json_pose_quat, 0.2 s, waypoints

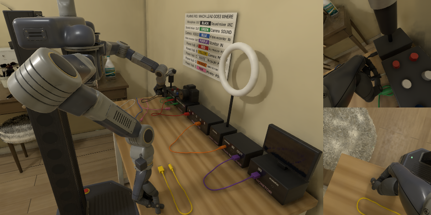R 251 -495 26, 61 -35 -71, -77 -3 -64, 0, tips 30 55 118, 19 39 121, 6 45 63, -10 43 56, -22 42 51. L 539 349 30, 25 -17 -95, 14 -97 21, 1, tips 17 -35 106, 19 -57 107, 6 -45 63, -10 -43 56, -22 -42 51. Base. Camera 131 -900 567, 27 87 -43, 96 -29 0
{"right": {"position": [0.251, -0.495, 0.026], "rotation": [0.116, -0.619, 0.686, -0.363], "gripper": 0.000, "thumb": [0.030, 0.055, 0.118], "index": [0.019, 0.039, 0.121], "middle": [0.006, 0.045, 0.063], "ring": [-0.010, 0.043, 0.056], "little": [-0.022, 0.042, 0.051]}, "left": {"position": [0.539, 0.349, 0.030], "rotation": [0.095, 0.985, 0.082, 0.121], "gripper": 0.001, "thumb": [0.017, -0.035, 0.106], "index": [0.019, -0.057, 0.107], "middle": [0.006, -0.045, 0.063], "ring": [-0.010, -0.043, 0.056], "little": [-0.022, -0.042, 0.051]}, "base": [0.000, 0.000, 0.000]}

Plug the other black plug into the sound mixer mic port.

{"right": {"position": [0.252, -0.495, 0.026], "thumb": [0.022, 0.077, 0.105], "index": [0.025, 0.015, 0.102], "ring": [-0.011, 0.043, 0.055], "little": [-0.021, 0.042, 0.051]}, "left": {"position": [0.546, 0.349, 0.030], "rotation": [0.096, 0.984, 0.082, 0.123], "gripper": 0.000, "thumb": [0.019, -0.045, 0.101], "index": [0.020, -0.047, 0.102], "middle": [0.006, -0.046, 0.063]}}
